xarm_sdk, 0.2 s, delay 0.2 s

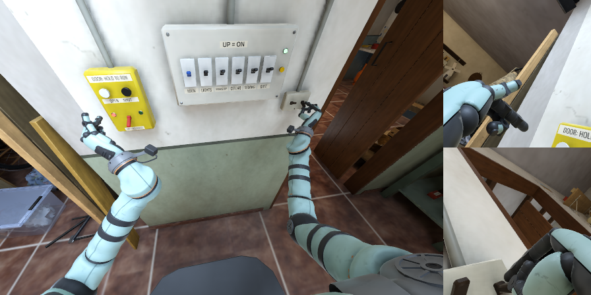R 600 -461 1200, 97 -4 26, -17 -82 54, 0, tips 18 37 67, 14 41 105, 5 37 62. L 467 241 1278, 97 14 22, 24 -80 -56, 0, tips 42 -74 76, 13 -47 106, 5 -37 62. Camera 89 -14 1500, 71 -12 -69, -16 -99 0
right.set_servo_cartesian([599.9, -460.5, 1200.5, 64.6, -53.3, 108.7])
right.set_gripper_position(0)
right.move_thumb(17.5, 36.7, 67.5)
right.move_index(14.3, 41.2, 104.8)
right.move_middle(4.9, 36.8, 62.4)
left.set_servo_cartesian([466.7, 241.2, 1277.6, -68.7, -53.3, -99.2])
left.set_gripper_position(0)
left.move_thumb(42.3, -73.8, 75.6)
left.move_index(13.1, -46.6, 106.4)
left.move_middle(4.8, -36.8, 62.2)

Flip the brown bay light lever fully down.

right.set_servo_cartesian([597.8, -458.5, 1202.0, 64.6, -53.2, 108.7])
right.move_thumb(18.2, 36.9, 68.0)
right.move_index(14.9, 39.4, 104.4)
right.move_middle(4.9, 36.8, 62.3)
left.set_servo_cartesian([466.1, 241.2, 1277.8, -68.7, -53.3, -99.3])
left.move_thumb(26.4, -37.8, 65.6)
left.move_index(10.0, -41.5, 104.5)
left.move_middle(5.2, -36.5, 62.9)
